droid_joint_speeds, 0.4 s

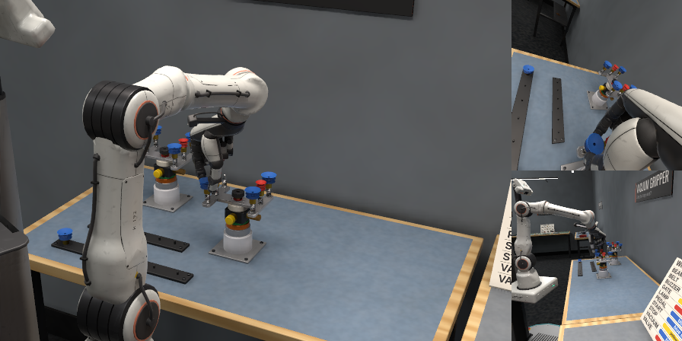R joints -21 0 105 16 70 -90, 479 294 194, -2 -1 -100, 21 98 -2, 12, tips 21 44 176, 22 91 178, 10 64 89, -14 61 79, -31 59 72. Torso joints 405. Camera -455 -955 917, 60 69 -41, 76 -65 1

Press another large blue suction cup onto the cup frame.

[0.00, -0.01, -0.02, -0.02, 0.03, 0.01, 1.00, -0.002, -0.019, 0.006, -0.005, 0.018, 0.007, -0.002, 0.000, 0.005, 0.000, -0.001, 0.003, 0.002, 0.000, 0.005, 0.000]
